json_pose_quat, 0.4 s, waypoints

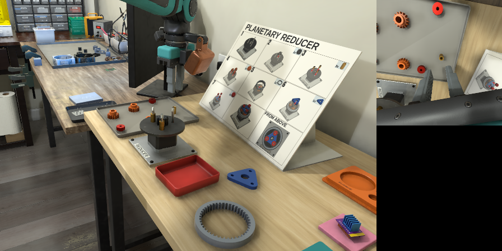R 592 433 93, 0 -1 -100, 88 48 -1, 26. Camera 255 -378 394, 39 81 -43, 91 -41 5
{"arm": {"position": [0.592, 0.433, 0.093], "rotation": [0.001, 0.510, 0.860, -0.005], "gripper": 0.026}}

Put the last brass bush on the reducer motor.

{"arm": {"position": [0.596, 0.442, 0.026], "rotation": [-0.001, 0.472, 0.882, 0.000]}}
